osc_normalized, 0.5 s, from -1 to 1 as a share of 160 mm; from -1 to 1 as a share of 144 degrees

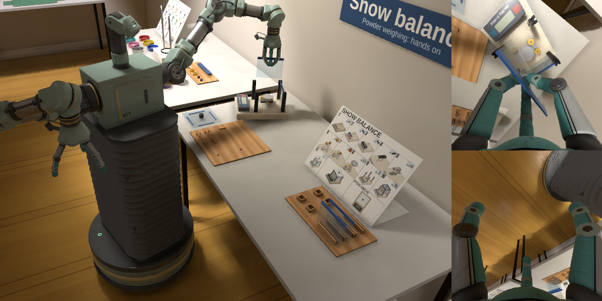R 338 -328 273, 0 0 -100, 0 100 0, 142, tips 0 -82 147, 71 41 147, -71 41 147. L 127 746 268, -1 1 -100, -71 71 1, 0, tips 0 9 147, 6 -5 146, -6 -5 146. Base. Camera 1383 -629 1029, -62 54 -58, 64 76 2

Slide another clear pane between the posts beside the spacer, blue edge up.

[0.001, 0.003, 0.000, 0.000, 0.000, 0.000, -1.00, 0.000, 0.000, 0.000, 0.000, 0.000, 0.000, 0.000, 0.000, 0.000, -0.157, 0.199, -0.190, 0.002, 0.001, 0.028, 1.00, 0.000, 0.000, 0.000, 0.000, 0.000, 0.000, 0.000, 0.000, 0.000, 0.000, 0.000, 0.000]
